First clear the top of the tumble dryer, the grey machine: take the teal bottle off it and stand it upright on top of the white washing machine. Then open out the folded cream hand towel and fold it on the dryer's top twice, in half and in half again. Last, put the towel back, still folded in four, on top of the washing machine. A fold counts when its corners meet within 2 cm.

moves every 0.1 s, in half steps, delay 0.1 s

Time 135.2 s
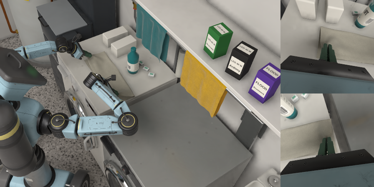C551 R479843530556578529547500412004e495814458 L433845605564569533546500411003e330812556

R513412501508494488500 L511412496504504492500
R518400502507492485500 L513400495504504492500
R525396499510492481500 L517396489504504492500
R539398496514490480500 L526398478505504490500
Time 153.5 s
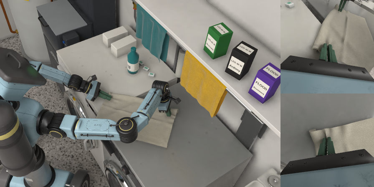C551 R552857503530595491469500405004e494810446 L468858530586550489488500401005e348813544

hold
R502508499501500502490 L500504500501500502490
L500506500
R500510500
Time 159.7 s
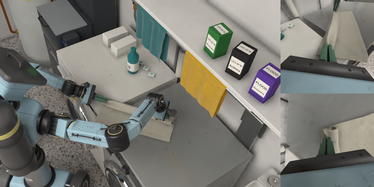C551 R549851497538591517470530410003e484792425 L464852522590542494480530407004e343818548

R514510548479498506500 L513510546481492505500
R511510547479500506500 L513510542479492506500
R510512539481500505500 L511510536481494505500e513476489
R512514526482500504500 L509512531483496506500e509488490
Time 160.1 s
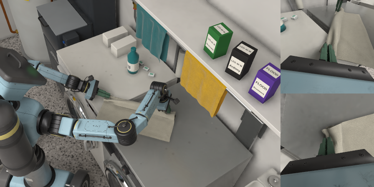C551 R551853506534594505470516406003e493805440 L466854531589545494485516403004e345813547

R509516518484502504500 L507512525485496506500e507508495
R503508520488502502500 L505508519488496502500e500518500
R501504515492500501500 L500506513492498501500e501516502
Re498512518 Le503508501
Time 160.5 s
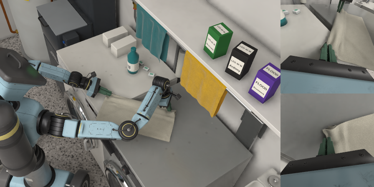C551 R552856511530595494468504405003e495827456 L468856537588546491487504401004e347814546

L501504502
hold
hold
R502496499505500496500 L499498498504500500500e500492500
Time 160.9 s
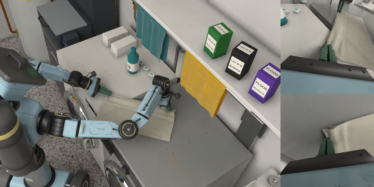C551 R552856511530595493468503405003e495828458 L468857537588546490487504401004e347815546

R501490497509498495500 L498492494508500499500e498486501
R501482491515498494500 L496484489514502497500e494482502
R499474492519498493500e496398425 L494478485517504494500
R493466492523498492500e487354424 L493476481521504492500
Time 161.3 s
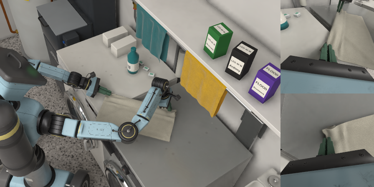C551 R553854510533594501469512406003e495824451 L467854536589546493486512402004e346812546

R488472485525498493500e471362428 L490480478523504492500
R491482469526500495500 L489484476523506492500
R488490457526500495500 L488492468523506492500
R484496452523500494500e479466455 L487498464523506494500e489526506
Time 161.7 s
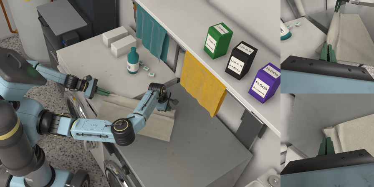C551 R551849506539591517471529409003e490798436 L465850531591541496484529406004e343816548

R483506453518502496500e463464439 L486504462519506495500e494520502
R484514457514502497500 L487512464512506498500
R489514464 L489516470506504500500
R490516474 L491518476503504501500
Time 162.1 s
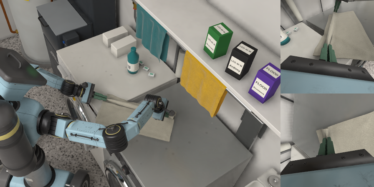C551 R548850497542587526472540413003e482789423 L463851524592538497481539410004e342821549

R494512485 L495510487
L498504494
R499500498
hold
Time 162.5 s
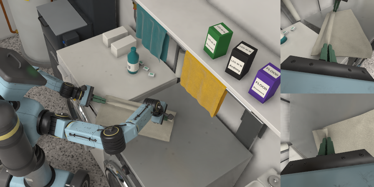C551 R546852494542587527472541413003e480788420 L461853520592539496479540411004e341824549

hold
R502502510499498503500 L502504510499498503500
R505506519497498503500 L503506518496496506500
R506508523494500502500 L506506523493496505500
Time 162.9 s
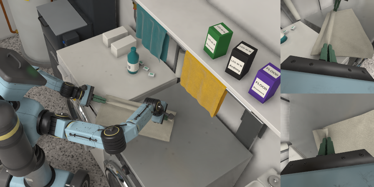C551 R547852495541587526472540413003e481789420 L462854522592540497480539410004e342823549

R506506523492500503500 L506504523495496504500
R507504525492500503500 L505504524495496504500
R507504525494500502500 L506502523492496503500
R506502523494500500500 L506502521492496503500
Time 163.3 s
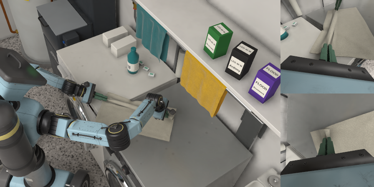C551 R548854499539589522471535411003e485792426 L463855526591542498481535408004e342821549

R505500519494500500500 L504502518494496502500
R502502512 L503500509498496501500
hold
hold
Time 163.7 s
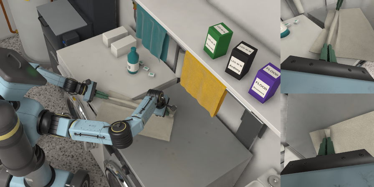C551 R549854503538590519471531410003e488795431 L464855530590544499484531406004e343820549

hold
R500496500500500500520 L500498500500500500519
R502492499 L500494500e503484501
R502492499 L500492500e502482499
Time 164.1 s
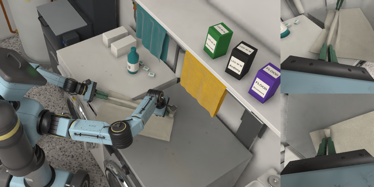C551 R549853503539590519471531410014e488795430 L464855530590543499484531406014e343820549

R500492500 L500492500498500501500e500490500
R501492502496500501500 L501492502494500502500
R502490506492500503500 L500490504492498501500
R505486509489500504500 L500488506485496499500
